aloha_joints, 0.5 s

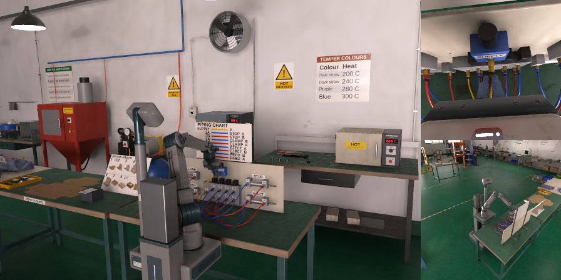R joints -58 28 -55 95 26 42 -3, 631 156 1047, 47 0 -88, 1 -100 0, 9. Torso joints 455. Base. Camera -1290 -937 1625, 85 50 -16, 50 -86 -3
[-1.014, 0.487, -0.953, 1.656, 0.446, 0.736, -0.052, 0.08, 0.455, 0.000, 0.000, 0.000]

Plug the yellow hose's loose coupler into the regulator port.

[-1.038, 0.469, -0.961, 1.691, 0.437, 0.679, -0.055, 0.08, 0.455, 0.001, 0.000, -0.001]
